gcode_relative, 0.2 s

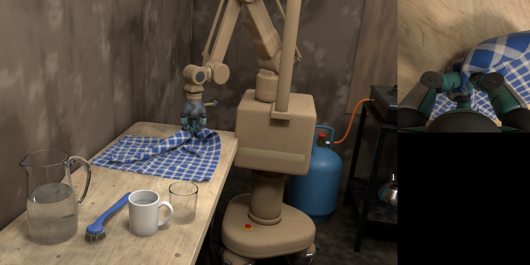R 317 328 78, 0 0 -100, -26 97 0, 3, tips 0 -13 114, 10 6 113, -10 6 113. Camera -14 1713 592, 20 -91 -35, -97 -23 4

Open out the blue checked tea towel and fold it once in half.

G91 G1 X1.6 Y-4.0 Z-15.8 A0.0 B0.0 C0.0 S0.0
